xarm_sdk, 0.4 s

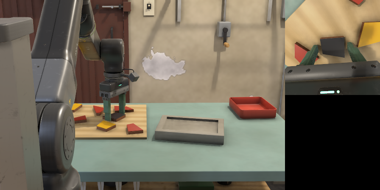R 692 -82 25, 0 0 -100, -86 52 0, 74. Base. Camera -498 -186 436, 96 1 -28, 0 -100 -1
arm.set_servo_cartesian([691.6, -82.3, 24.8, 179.9, -0.2, -121.0])
arm.set_gripper_position(572)
base.move(0.0, 0.0, 0.0)

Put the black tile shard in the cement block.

arm.set_servo_cartesian([691.6, -82.9, 24.1, 179.9, -0.2, -121.0])
arm.set_gripper_position(480)
base.move(0.1, 0.0, 0.0)
